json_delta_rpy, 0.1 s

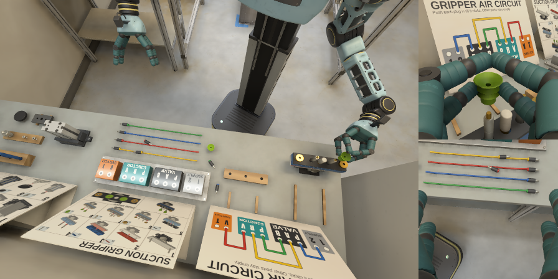R 446 -301 286, 58 34 -74, 50 -87 0, 112, tips 19 -66 131, 19 66 131, -19 66 131, -19 -66 131. L 321 461 201, 99 -12 1, -12 -99 -1, 0, tips 19 9 127, 19 -4 125, -19 -18 130, -19 18 130. Base. Camera 693 197 803, -26 -22 -94, -56 83 -4

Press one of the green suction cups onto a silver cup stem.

{}
